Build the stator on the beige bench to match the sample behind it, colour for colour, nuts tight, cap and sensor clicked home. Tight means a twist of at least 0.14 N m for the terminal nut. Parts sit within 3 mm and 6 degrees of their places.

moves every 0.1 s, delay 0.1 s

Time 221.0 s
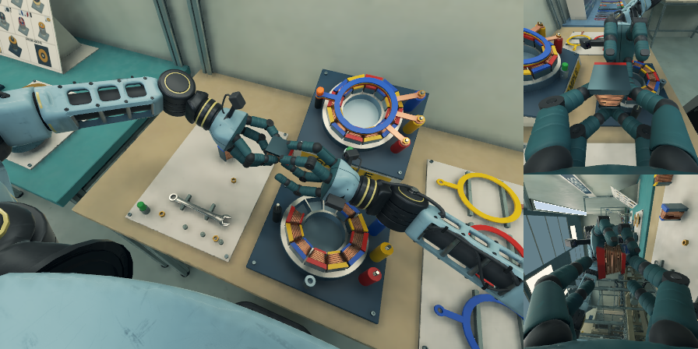C556 R515595323408490539491600504046t519469631i519531631m481531631r481469631e611586241 L509599330584543466462500407026t519519630i519478630m481496631r481505631e401558307

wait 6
R501499498
hold
hold
hold
Rt500505500i500495500m500495500r500505500
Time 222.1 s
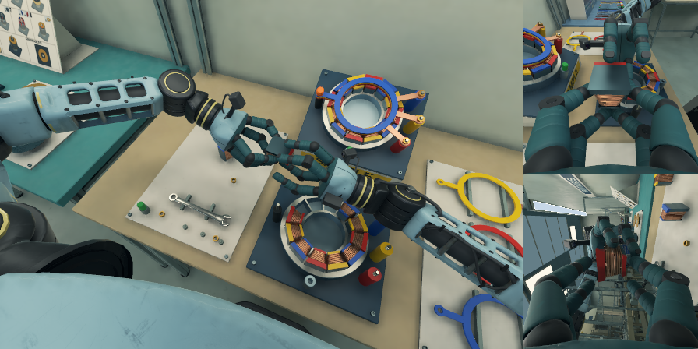C556 R514595323408490539491600504046t519469631i519531631m481531631r481469631e611586241 L509599330584543466462500407026t519519630i519478630m481496631r481505631e400558307

hold
Rt500506500i500495500m500495500r500505500
Rt500506500i500495500m500495500r500506500
Rt500506500i500494500m500495500r500506500
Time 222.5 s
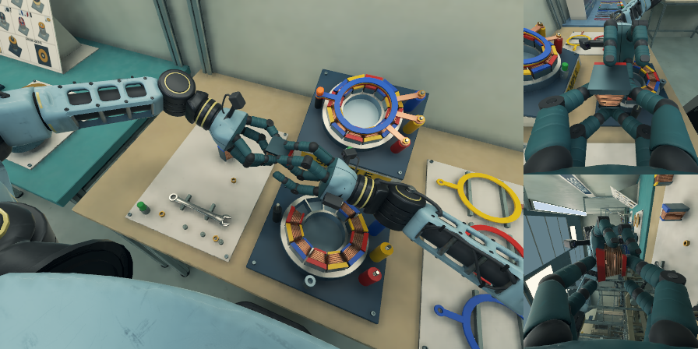C556 R514595323408490539491600504035t519476631i519526631m481526631r481474631e611586241 L509599330584543466462500407026t519519630i519478630m481496631r481505631e401558307

Rt500506500i500494500m500495500r500506500
Rt500501500i500499500m500495500r500506500
Rm500495500r500506500
Rm500495500r500506500
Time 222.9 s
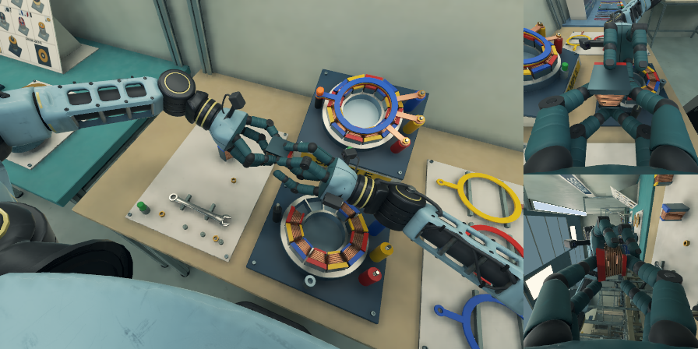C556 R514595323408490539491600504031t519478632i519525632m481520631r481481631e611586241 L509599330584543466462500407026t519519630i519478630m481496631r481505631e400558307

Rm500495500r500506500
Rm500495500r500506500
Rm500495500r500506500
Rm500495500r500506500
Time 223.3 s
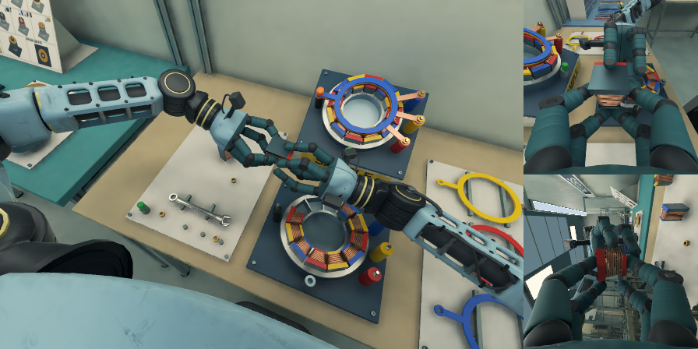C556 R514595323408490539491600504031t519478632i519525632m481514631r481488631e611586241 L509599330584543466462500407026t519519630i519478630m481496631r481505631e400558307

Rm500495500r500506500
Rm500495500r500506500
Rm500495500
Rm500495500
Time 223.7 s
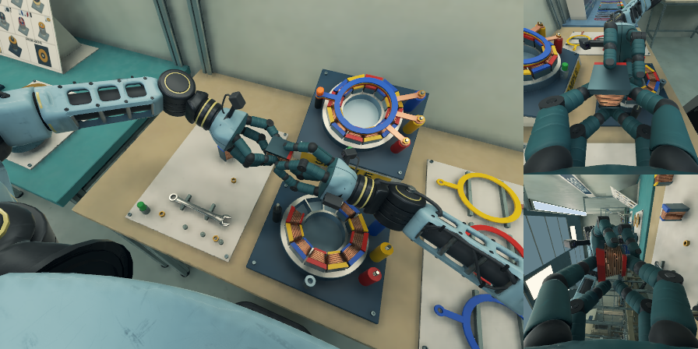C556 R514595323408490539491600504031t519478632i519525632m481509631r481494632e611586241 L509599330584543466462500407026t519519630i519478630m481496631r481505631e400558307

Rt500506498i500492498m500494497r500507497
Rt500516495i500477492m500480489r500521488
Rt500525489i500464482m500469478r500532476
Rt500526487i500460478m500466474r500535472
Rt500526487
